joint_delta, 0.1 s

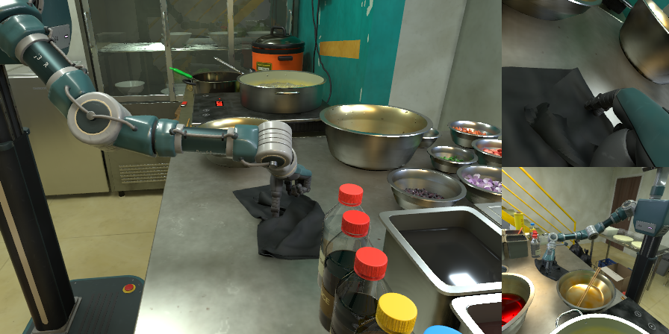R joints 41 28 -17 48 69 -70 -72, 638 -272 814, 3 3 -100, 54 84 4, 96, tips 16 -9 123, 24 106 124, 6 106 125, -10 40 66, -21 39 59. Torso joints 764. Camera 474 -988 1253, 10 90 -43, 99 -12 0

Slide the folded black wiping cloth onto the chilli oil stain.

R492512504540502484527496t501505502i500496501m500495500r500500500l500500500
